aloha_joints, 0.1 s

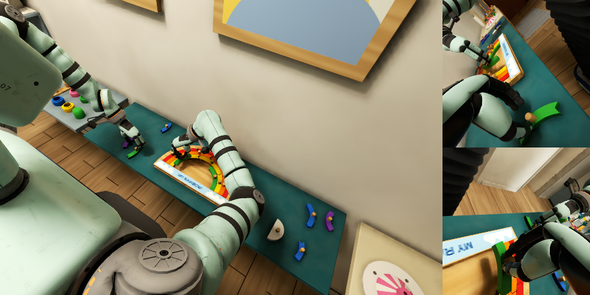R joints 60 19 -48 80 112 -96 -30, 436 48 68, 0 0 -100, -46 89 0, 4, tips 13 30 104, 21 46 106, 5 46 105. L joints 108 70 -146 114 12 17 46, 384 246 45, 0 0 -100, -17 99 0, 26, tips 12 -20 104, 20 -58 105, 5 -59 105. Torso joints 239. Base. Camera 70 -300 707, 58 29 -76, 53 -85 8
[1.882, 1.222, -2.547, 1.992, 0.215, 0.301, 0.800, 0.32, 0.012, -0.020, 0.104, 0.020, -0.058, 0.105, 0.005, -0.059, 0.105, 1.053, 0.325, -0.844, 1.391, 1.961, -1.676, -0.529, 0.04, 0.013, 0.030, 0.104, 0.021, 0.046, 0.106, 0.005, 0.046, 0.105, 0.239, 0.000, 0.000, 0.000]

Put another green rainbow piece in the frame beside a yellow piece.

[1.879, 1.222, -2.545, 1.989, 0.215, 0.302, 0.799, 0.33, 0.012, -0.020, 0.104, 0.020, -0.058, 0.105, 0.005, -0.059, 0.105, 1.054, 0.327, -0.843, 1.392, 1.962, -1.677, -0.528, 0.00, 0.014, 0.038, 0.102, 0.019, 0.041, 0.104, 0.006, 0.043, 0.104, 0.239, 0.000, 0.000, 0.000]
